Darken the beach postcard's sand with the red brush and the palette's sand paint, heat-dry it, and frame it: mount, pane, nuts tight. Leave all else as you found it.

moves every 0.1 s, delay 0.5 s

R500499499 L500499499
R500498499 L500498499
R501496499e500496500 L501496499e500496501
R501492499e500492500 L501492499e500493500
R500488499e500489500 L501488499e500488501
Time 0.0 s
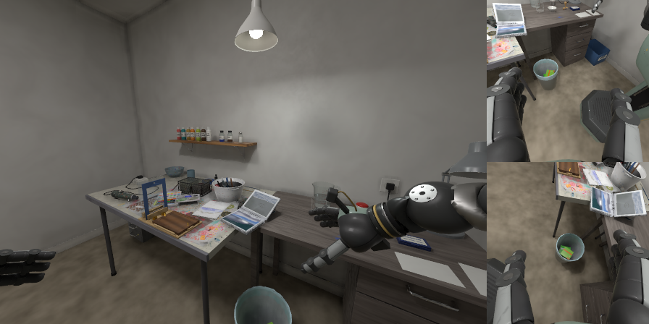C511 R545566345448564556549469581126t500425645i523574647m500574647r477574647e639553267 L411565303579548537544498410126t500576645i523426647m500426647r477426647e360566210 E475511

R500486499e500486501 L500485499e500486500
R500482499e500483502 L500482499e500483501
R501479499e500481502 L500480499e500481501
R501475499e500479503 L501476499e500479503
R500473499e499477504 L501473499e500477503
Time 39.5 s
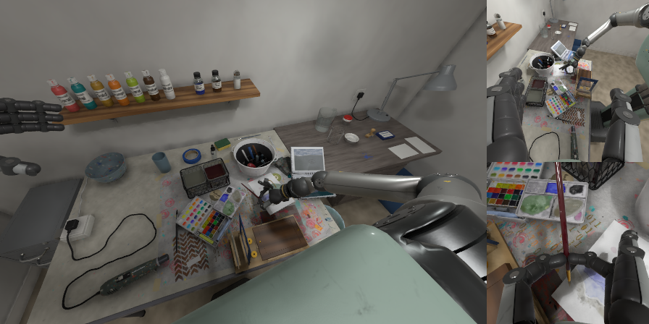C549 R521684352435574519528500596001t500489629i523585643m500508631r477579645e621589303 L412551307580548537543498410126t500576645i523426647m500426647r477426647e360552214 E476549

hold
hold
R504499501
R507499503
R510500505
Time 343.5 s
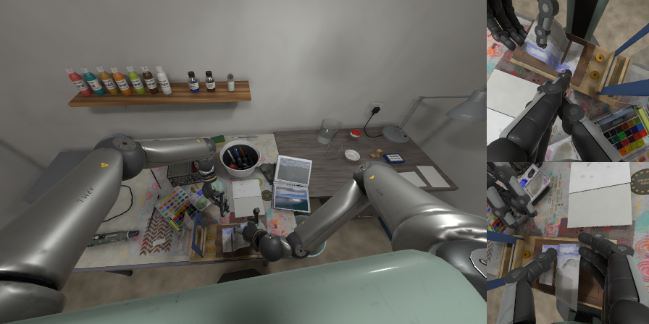C552 R503687312467577554594526521032t500475645i523524647m500524647r477524647e589599313 L475682325524581446408500460000t500478643i523497654m500468658r477491655e432575310 E491552

R498500499500506500500
R498499499500506499500
R499499499500505499500e496502499
R499500499500504500500
hold
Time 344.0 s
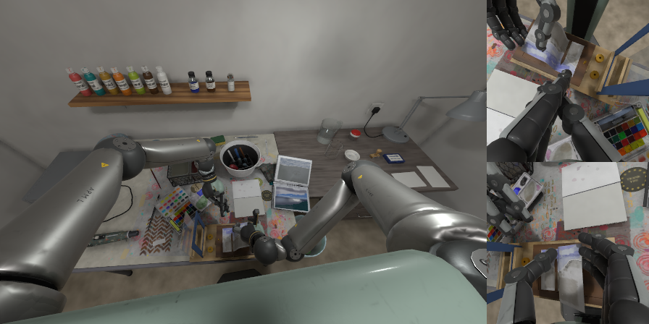C552 R503688312473577558596525510032t500475645i523524647m500524647r477524647e582599315 L475682325524581446408500460000t500478643i523497654m500468658r477491655e432575310 E491552

Rm500498500
hold
L500499499
hold
R500499499500501500500
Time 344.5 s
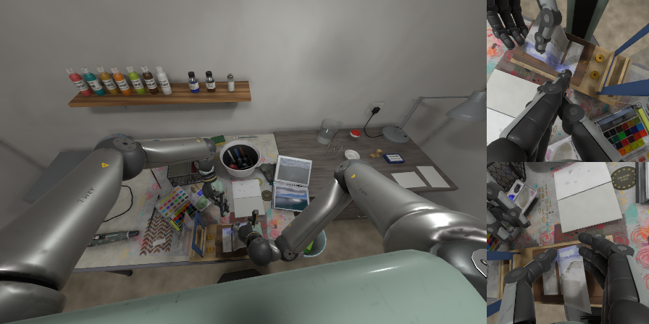C552 R502688313479577560597525502032t500475645i523524647m500524646r477524647e579600315 L475682325524581446408500460000t500478643i523497654m500468658r477491655e432575310 E491552

R501499499500502501500
R501498499500504502500e500498502
R501498499500504502500
R501498499500504501500
R501498500499505501500
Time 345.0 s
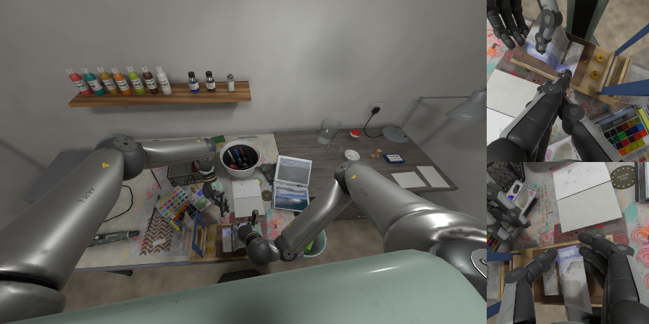C552 R502688313479577560597525502032t500475645i523524647m500525647r477524647e579600315 L475682325524581446408500460000t500478643i523497654m500468658r477491655e432575310 E491552

R501498500499505502500e508502497
R502498500500505502500
R501499499500504501500
R500499499499503501500
hold
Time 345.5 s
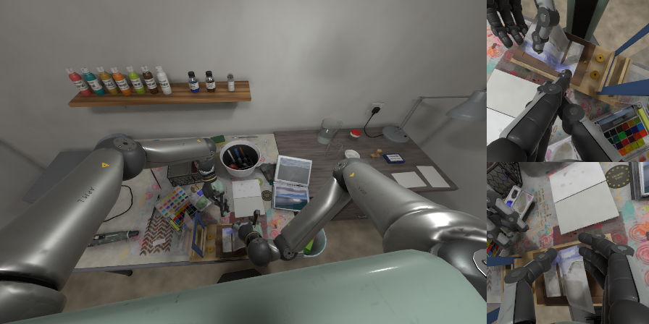C552 R503687313482577561596527495032t500475645i523524647m500524646r477524647e579600315 L475682325524581446408500460000t500478643i523497654m500468658r477491655e432575310 E491552

hold
hold
hold
hold
R500500499500501501500
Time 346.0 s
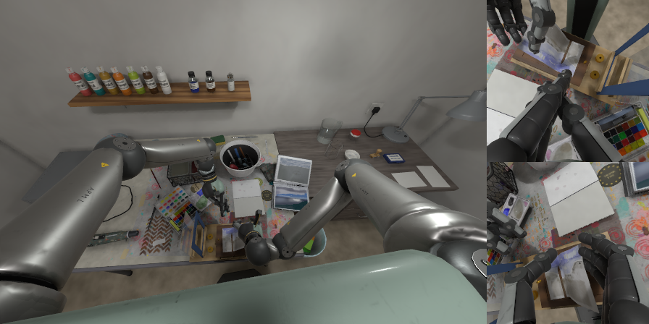C552 R504686313485578561595529487031t500475645i523524647m500524646r477525647e579600315 L475682325524581446408500460000t500478643i523497654m500468658r477491655e432574310 E491552

R500500499500503501500m500499501e506501497
R500499500499505501500r500498500e510504494
R500499500498506501500
R501499500498506502500
R501500500499505502500m500500499r500497499
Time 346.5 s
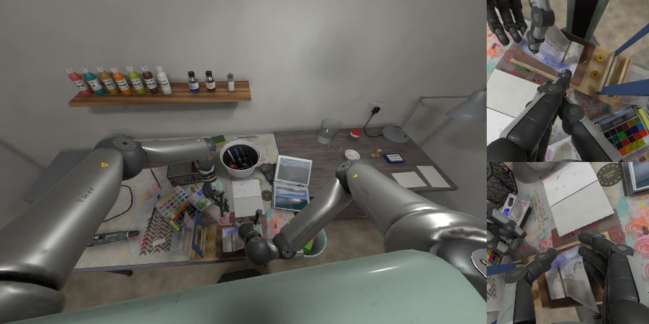C552 R504686313484578561595530486031t500475645i523524647m500524646r477525647e580600315 L475682325524581446408500460000t500478643i523497654m500468658r477491655e432574310 E491552

R500499500499505501500m500501500
R501499500498506501500
R502499500498505501500m500501500
R502499500499503501500
Rr500500499
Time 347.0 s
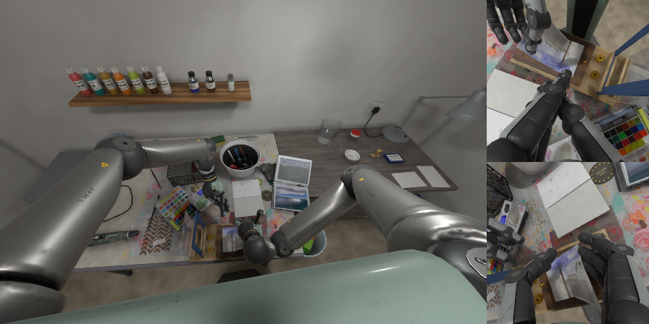C552 R505686314489579560592531476030t500475645i523524647m500523647r477524647e583602312 L475682325524581446408500460000t500478643i523497654m500468658r477491655e432575310 E491552

Rr500501500
hold
hold
hold
hold
